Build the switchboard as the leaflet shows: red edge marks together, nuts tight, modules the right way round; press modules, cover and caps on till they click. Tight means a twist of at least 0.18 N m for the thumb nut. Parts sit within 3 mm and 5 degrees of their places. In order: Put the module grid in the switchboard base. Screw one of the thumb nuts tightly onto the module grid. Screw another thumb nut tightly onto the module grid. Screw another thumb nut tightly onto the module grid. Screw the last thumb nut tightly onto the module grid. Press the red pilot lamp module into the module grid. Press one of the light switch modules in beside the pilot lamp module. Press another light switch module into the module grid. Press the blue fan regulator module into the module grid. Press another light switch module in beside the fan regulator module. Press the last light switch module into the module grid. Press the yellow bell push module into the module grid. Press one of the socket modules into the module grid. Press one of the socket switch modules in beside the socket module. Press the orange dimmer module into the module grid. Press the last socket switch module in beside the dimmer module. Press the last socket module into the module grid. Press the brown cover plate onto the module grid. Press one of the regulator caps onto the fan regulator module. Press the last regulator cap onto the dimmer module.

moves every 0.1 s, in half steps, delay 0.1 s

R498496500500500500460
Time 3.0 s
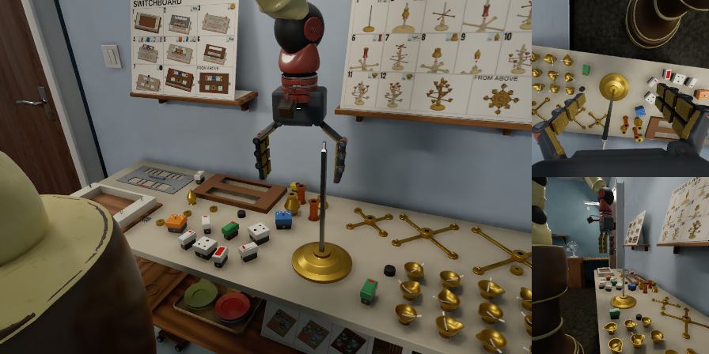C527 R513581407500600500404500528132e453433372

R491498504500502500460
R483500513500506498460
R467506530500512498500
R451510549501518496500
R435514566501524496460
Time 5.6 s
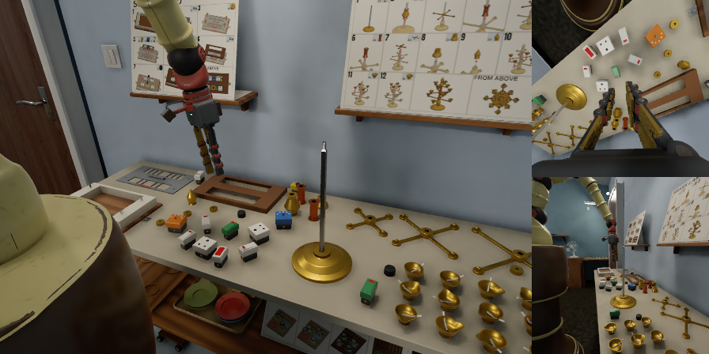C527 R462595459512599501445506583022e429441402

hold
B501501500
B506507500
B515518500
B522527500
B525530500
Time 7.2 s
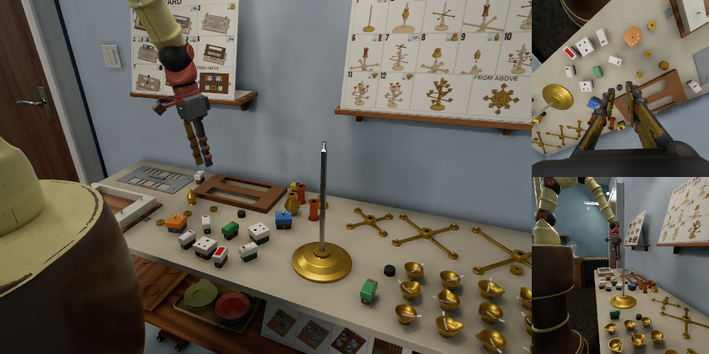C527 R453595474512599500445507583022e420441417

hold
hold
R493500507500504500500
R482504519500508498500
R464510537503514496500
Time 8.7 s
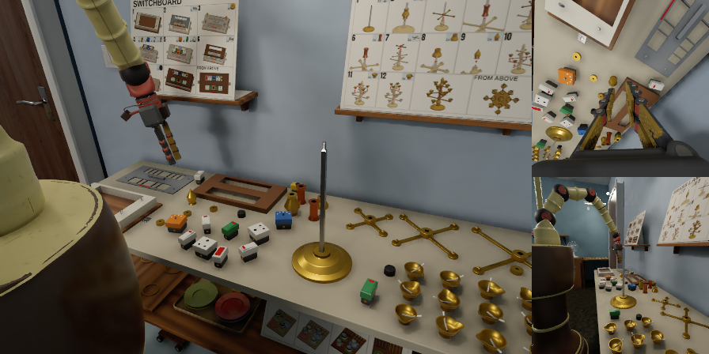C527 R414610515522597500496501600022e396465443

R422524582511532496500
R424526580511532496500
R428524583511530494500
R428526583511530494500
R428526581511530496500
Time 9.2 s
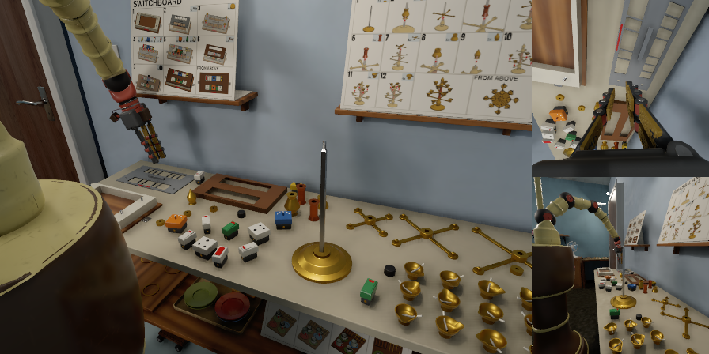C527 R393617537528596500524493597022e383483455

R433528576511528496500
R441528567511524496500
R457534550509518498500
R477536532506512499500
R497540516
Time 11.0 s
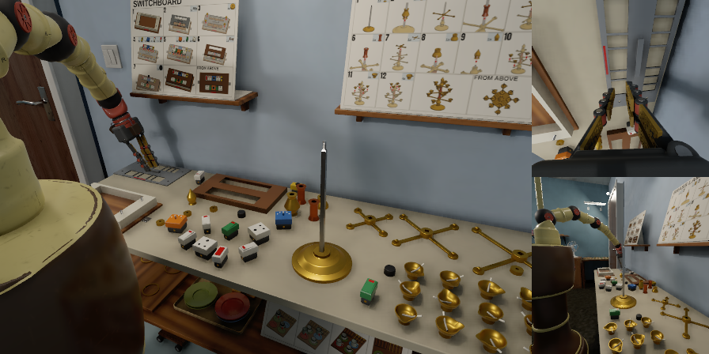C527 R381634554531595501543485589022e375511464

R495476495
R491462496500494502500
R487456495496486501500
R485456501492468500500
R485464503486450499500
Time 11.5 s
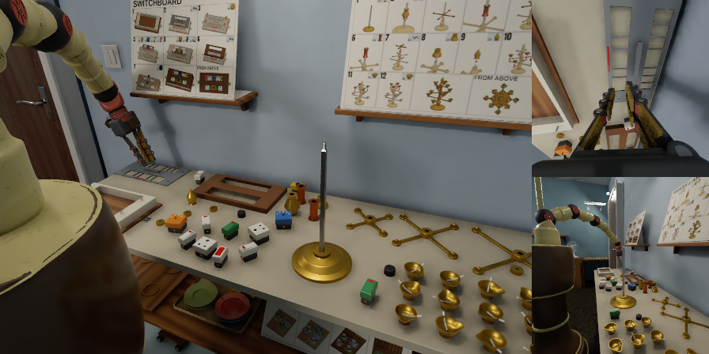C527 R379626553531595502537486592022e374506463

R491478506480432500500
R494488509478418499500
R496494509476410499500
R496494509476408499500
R496494511476408499500
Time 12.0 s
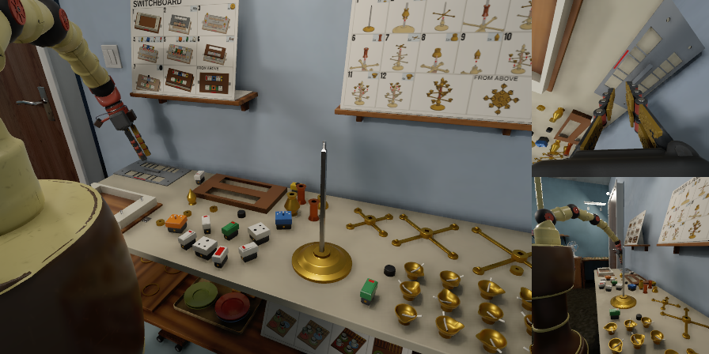C527 R376623556529596504470505595022e373503463

R496496511476408497500
R494498509478406496500
R494498509478406496500
R496492511478406496500
R496494511478408496500
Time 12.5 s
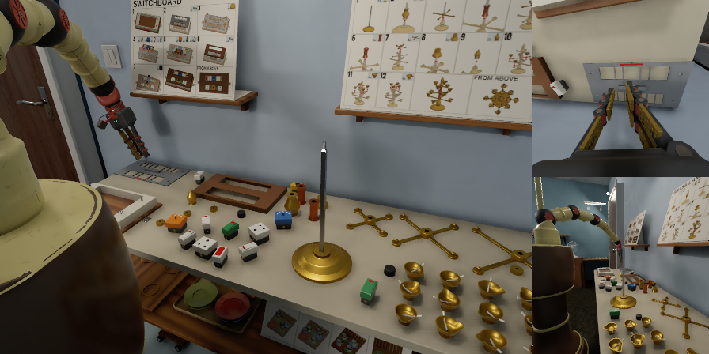C527 R374623560527596508408523532022e373503464

R496496509479408494500
R496496509479406492500
R494496509479406492500
R494496509481408492500
R494496509483412492500
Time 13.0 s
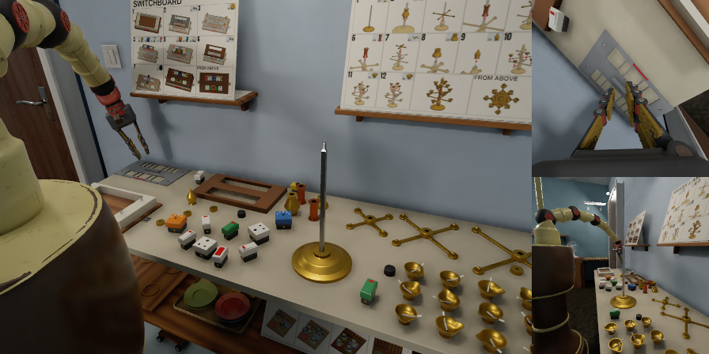C527 R373623563525596511414528458022e373504464

R496500509484418490500
R500512508487432493500
R503526507491450494500
R509536506495472497500
R511542504
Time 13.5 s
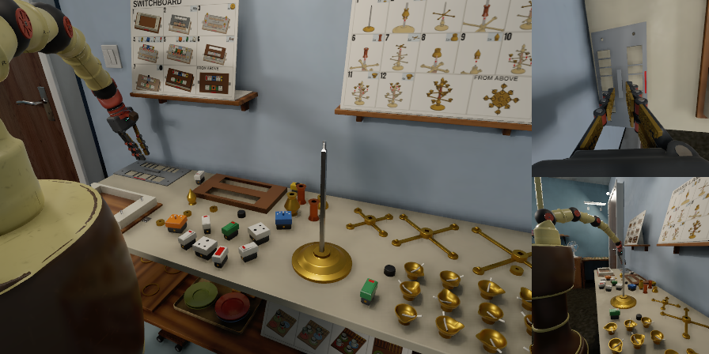C527 R372627566524596515455524414022e373507465

R514550503500498500500
R514548503
R512540502
R511528504
R508518500
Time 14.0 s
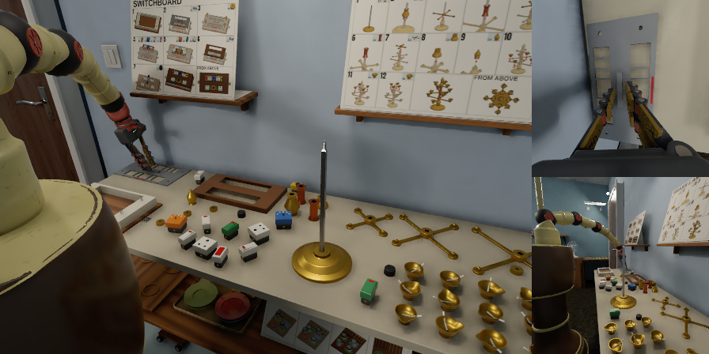C527 R375640569524596514457523413022e375522467

R505508497502500500478
hold
hold
hold
hold
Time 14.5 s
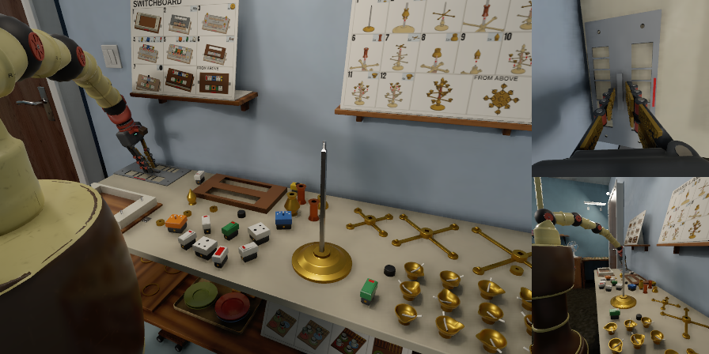C527 R376642569523596515457524413020e375524467

hold
hold
hold
R501494494
R499488494
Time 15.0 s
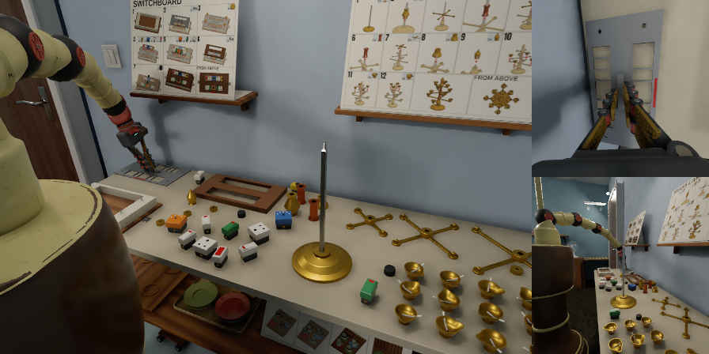C527 R376642569524596515457524413012e375523467

R498476491
R494460491
R490450490
R490454490
R493464493
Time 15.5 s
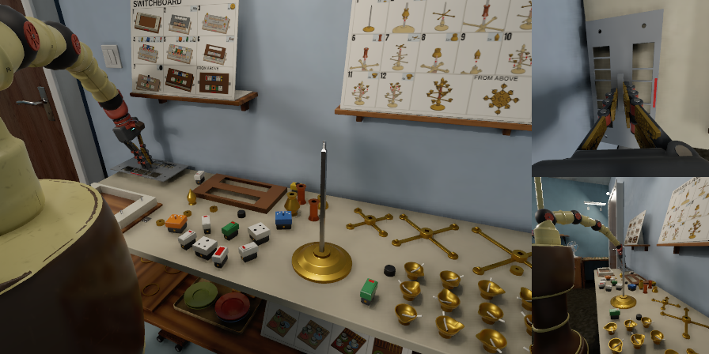C527 R374635568523596515457524413012e374516466

hold
R501490496
hold
hold
hold
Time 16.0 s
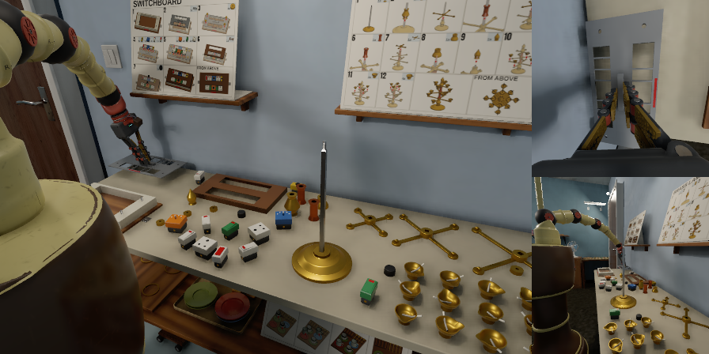C527 R373632567524596515457524413012e374513466

hold
R499486496
R497478493
R493462486
R489454475
R485448456
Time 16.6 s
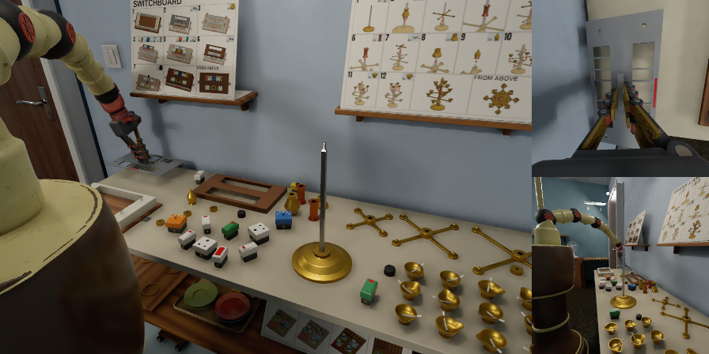C527 R373629566524596515457524413012e373509465

R482456431
R478472408
R477486393
R475494385498500500500
R475494383
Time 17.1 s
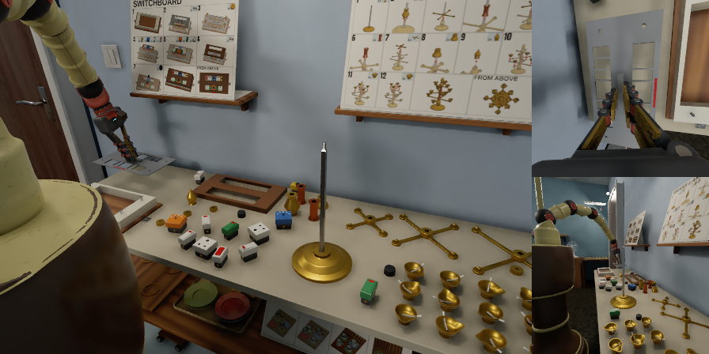C527 R367622548523596516457525413012e370487457

R474494380
R476494379498498500500
R477492377
R480494379
R483502394
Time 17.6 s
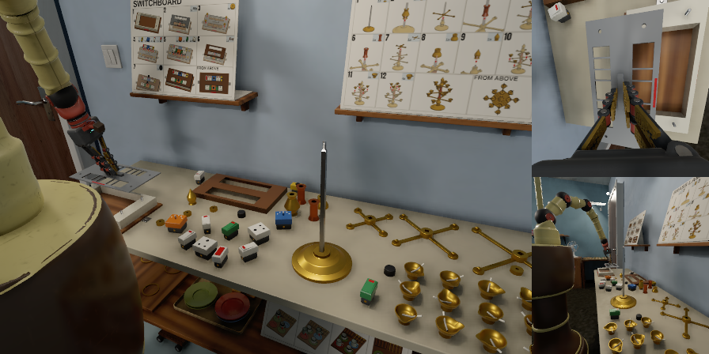C527 R361621514523596517459525412012e364468442

R487512416
R493522445
R500524469
R504520489
R505512497
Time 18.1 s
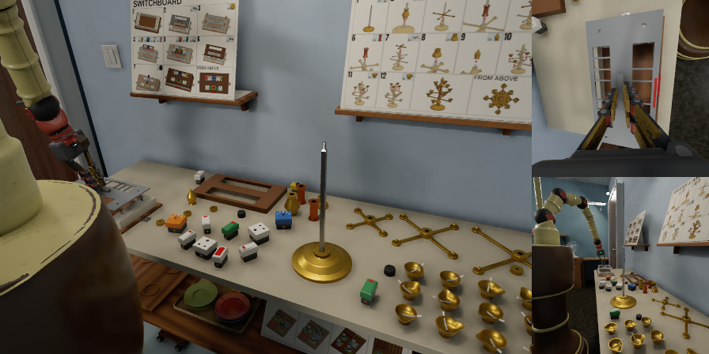C527 R359626499524596515458524412012e362469439

R504504499
hold
hold
hold
R500498498
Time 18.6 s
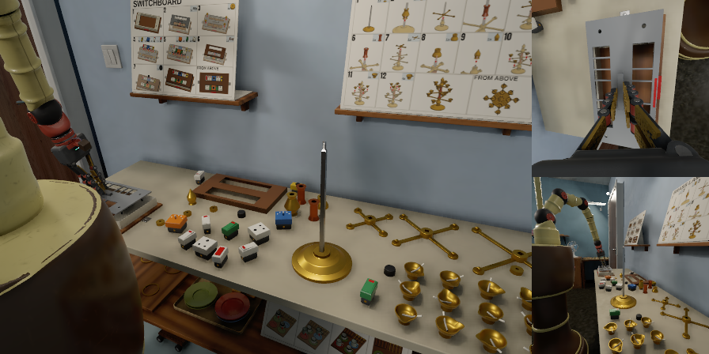C527 R359627499523596515458524412012e362469439

R502502498
R502504498500498500500
R502506498
R502508500
R502508498
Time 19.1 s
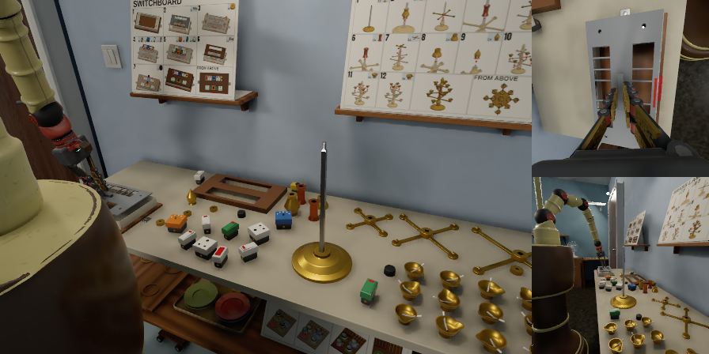C527 R359630499523596515459524412012e362471440

R500504498
R500500498500500500500
hold
hold
hold
R503500496
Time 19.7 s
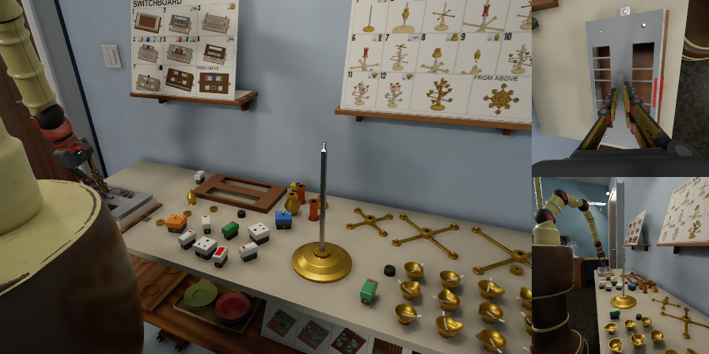C527 R359631500523596515459524412012e362472441

R503506496
R503508496
R500506498500500500514
R500502498500500500512
hold
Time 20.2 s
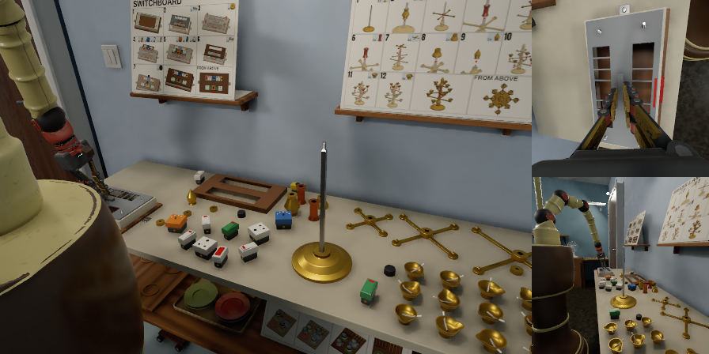C527 R359633499523596515459524412012e362474441

hold
hold
hold
hold
R500496498
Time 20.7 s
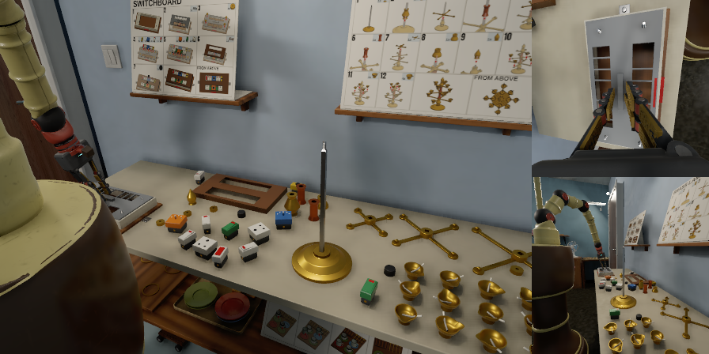C527 R359633500523596515459524412023e362474441

R500488498
R501472496
R506458493
R519454486499500504500
R540462476495500505514
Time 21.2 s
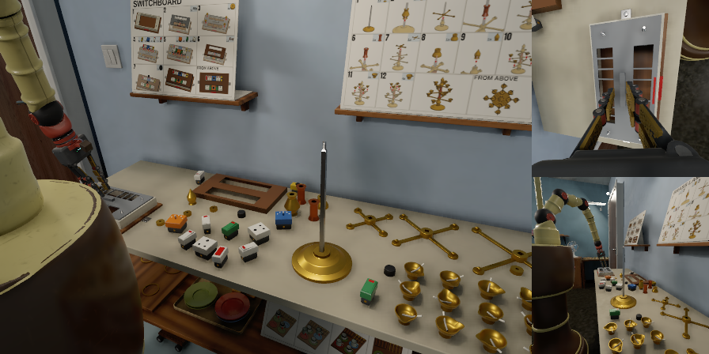C527 R360627499523596515459524412024e362470440

R568474465494498509500
R589484457492498511500
R605494448491498512500
R609496447491498514500
R609498445491500514500
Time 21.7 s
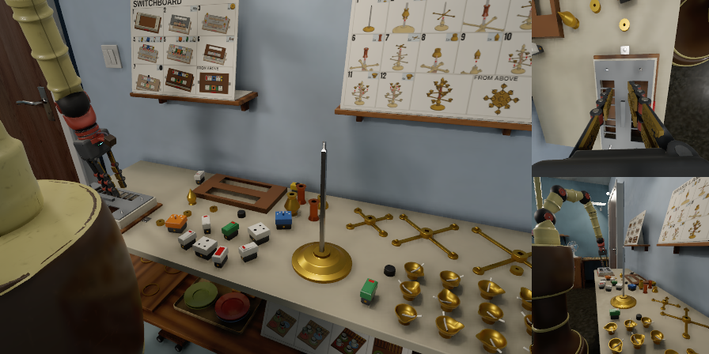C527 R380623490514599509459514410035e377461438

R607496449491500512500
R603500448489498512500
R594506450490498510500
R574516460492498509500
R549526471497498505500
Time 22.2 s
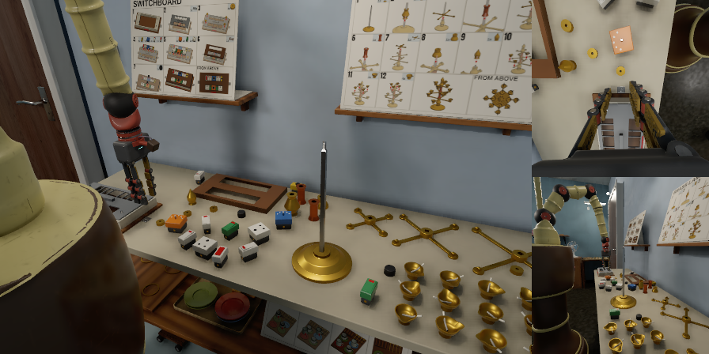C527 R406624477502600501459502409038e400456440

R526534485
R509536494
R502528498
R503518496
R503506496500500500500
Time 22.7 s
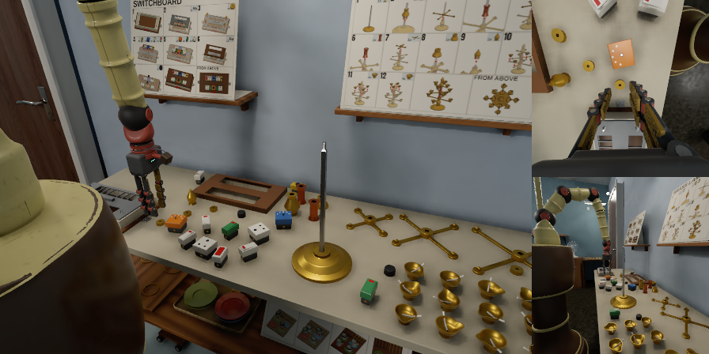C527 R411633475500600500459500409038e406463444

hold
hold
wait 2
R500498500
hold
hold
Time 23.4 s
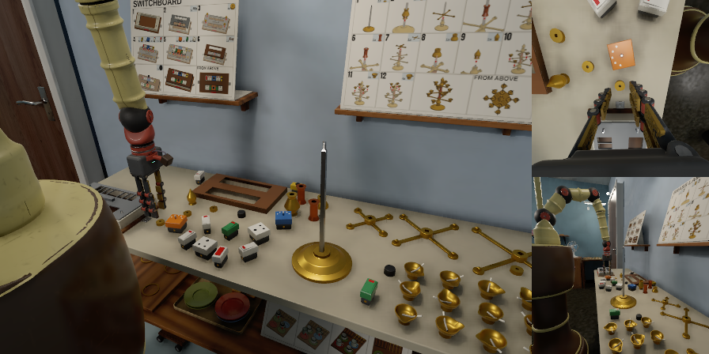C527 R411634475500600500459500409038e406464444

R500496498
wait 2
R502504498
R504512499
R504526499
R502534498
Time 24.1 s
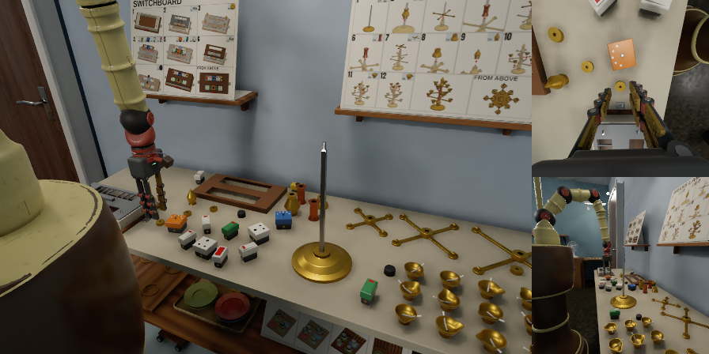C527 R411637476500600500459500409038e407467446

R503538496
R502530500
R501518496
R501506496
hold
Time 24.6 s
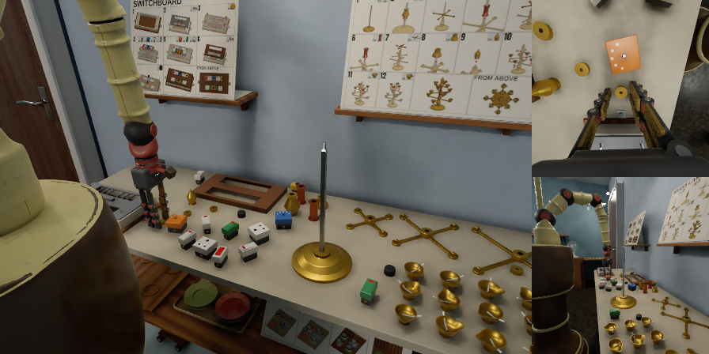C527 R411644475500600500459500409038e407473449

hold
R500498498500500500477
hold
hold
hold
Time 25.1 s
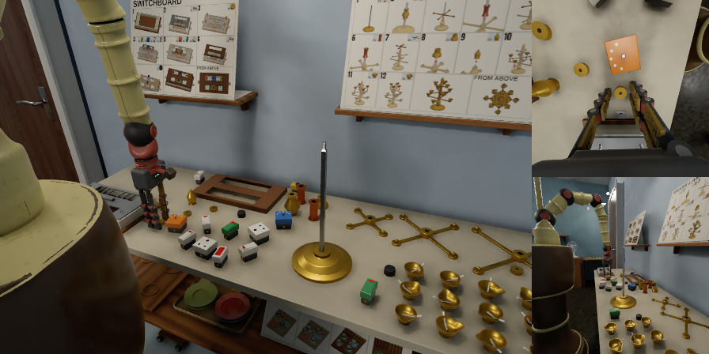C527 R411644475500600500459500409037e407473449

hold
hold
hold
hold
R502496498
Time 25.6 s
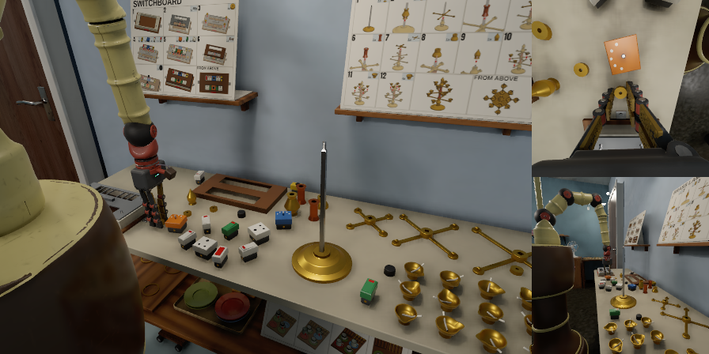C527 R411644475500600500459500409024e407473449

R502488498
R500478498
R501462496
R501452496
R502456498
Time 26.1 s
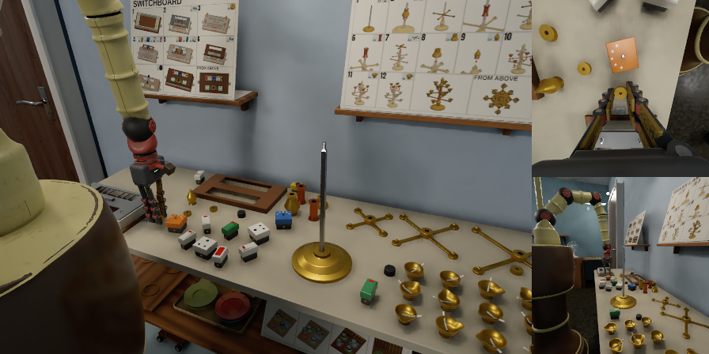C527 R412639475501600500459500409024e407470448

R502468498
R500484498
hold
hold
R502496498
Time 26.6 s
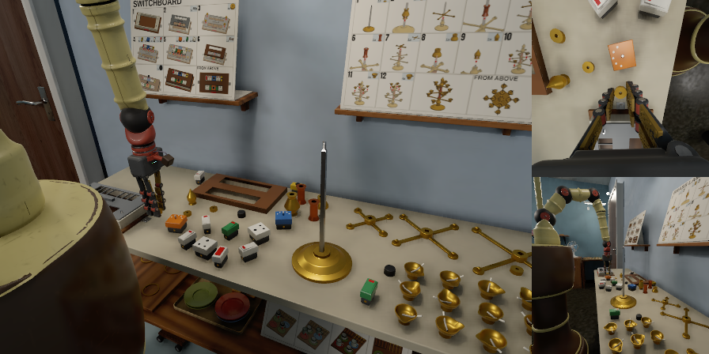C527 R411634475500600500459500409024e407464445

hold
hold
R501496496
hold
R503496496
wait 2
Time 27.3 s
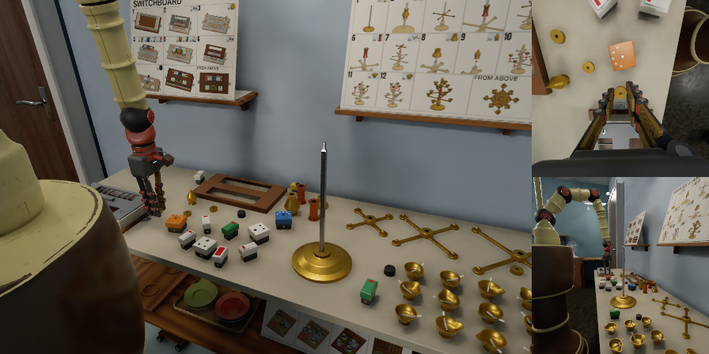C527 R412634475500600500459500409024e407464444

hold
R500490498
R498480500
R494464501500496500500
R485454503500490500500
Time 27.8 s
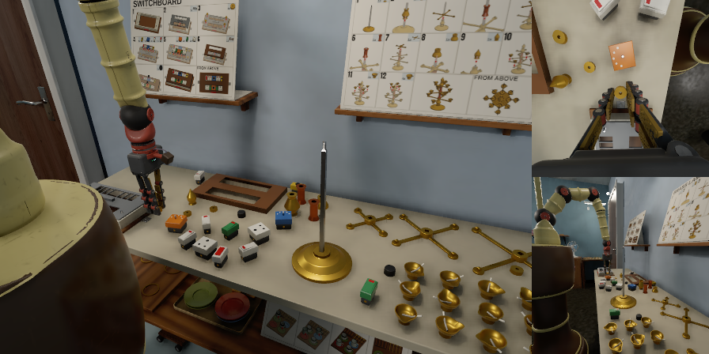C527 R411632475500600500460500409024e407463444

R467452512500476500500
R445462517500462502500
R423476529500446502500
R405488533500432502500
R396494538500424500500
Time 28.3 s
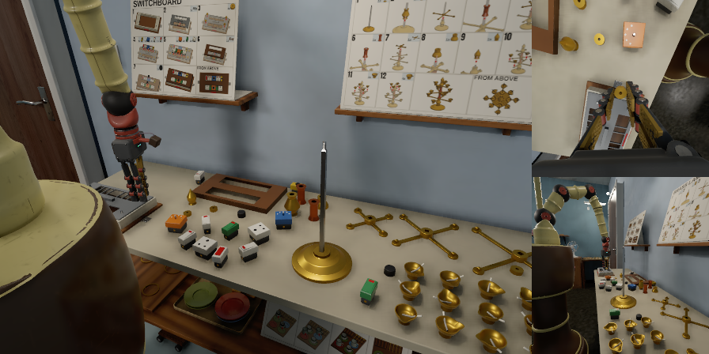C527 R395623481500600500498500400024e395457441

R394496537500422500500
R394496537500424502500
R395498535501424504500
R394498537501422504500
R394496539502422502500
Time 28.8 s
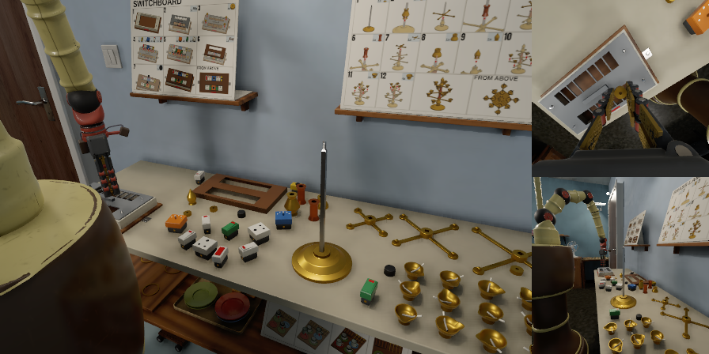C527 R370623490501600500556499417024e380459443

R394496537500422502500
R395494535500424502500
R397494534502424502500
R399498532502426502500
R412504529502434502500
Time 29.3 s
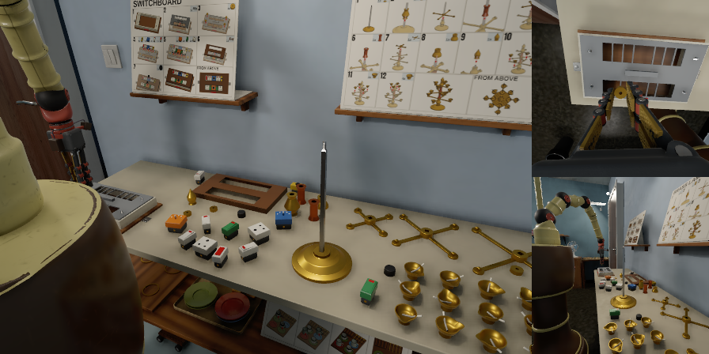C527 R343623499501600500596499472024e364465444

R430512524502446502500
R454520515502464502500
R474524507500480502500
R492520500502492502500
R498510500
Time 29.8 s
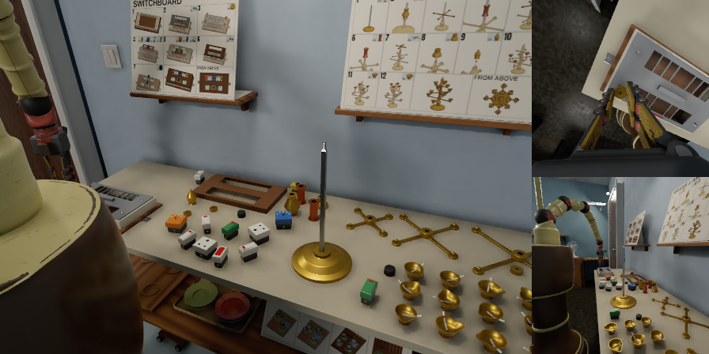C527 R328629504500600500600500509024e354474446

R503502496
R503498496500500500500
hold
hold
R500498498
R498500498
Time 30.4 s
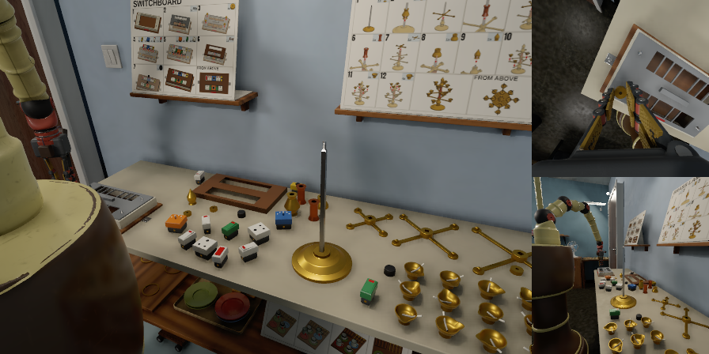C527 R328630504500600500600500509024e354475447

R498504500
R498506502
R498506500
R500506500
R500504498
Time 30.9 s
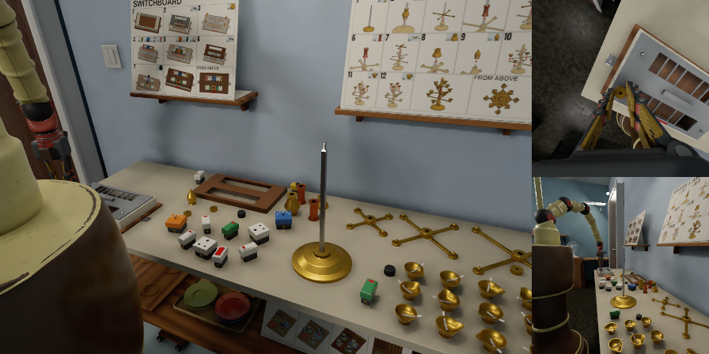C527 R327632505500600500600500509024e353477447

hold
R500502498
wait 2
R500504498
R500506498500508500500
R500506498500550500500
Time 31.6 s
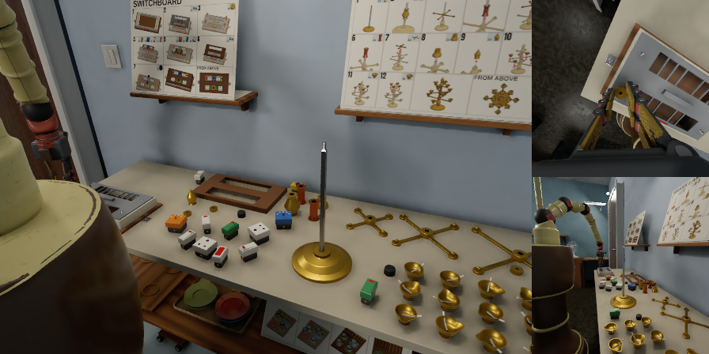C527 R327632505500600500600500508024e353478448

R500506498502596500500
R502498500502620500500
R500498498502624500500
R500498498500626500500
R500498498500626500500
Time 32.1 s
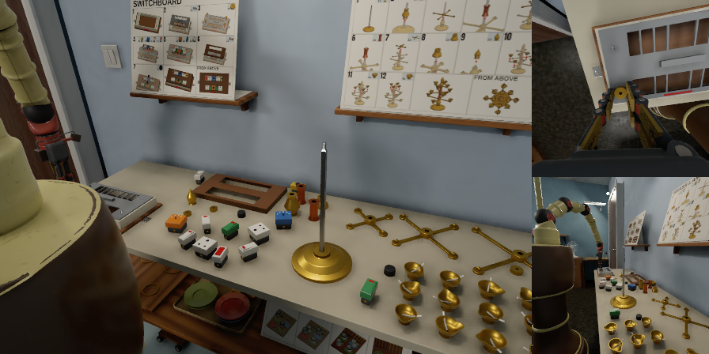C527 R328633504500600500577500437024e353478448

R502498498500626500500
R503498496500626500500
R501498496500628500500
R501498496500628500500
R501498496500626500500
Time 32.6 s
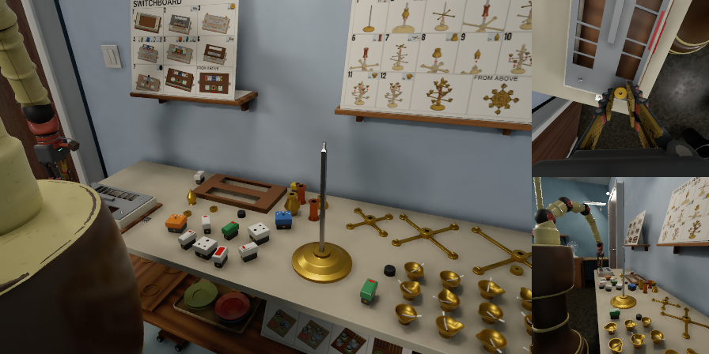C527 R328633504500600500465500406024e353478448

R501498496500626500500
R499498496500626500500
R499498496500626500500
R499498496500624500500
R499498496500626500500
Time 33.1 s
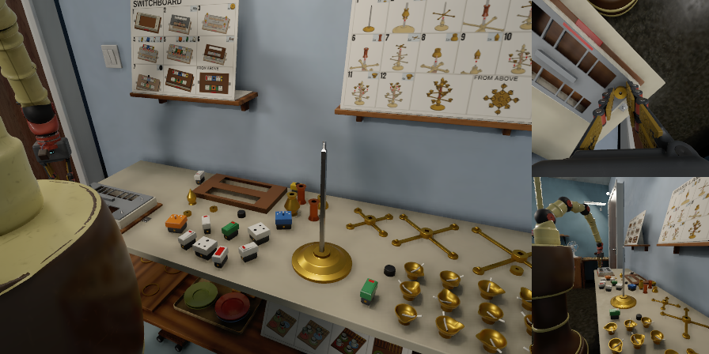C527 R328633504500600500402500479024e353478447

R499498496500626500500
R496498497500626500500
R496496497500626500500
R496496497500626500500
R496496499500626500500
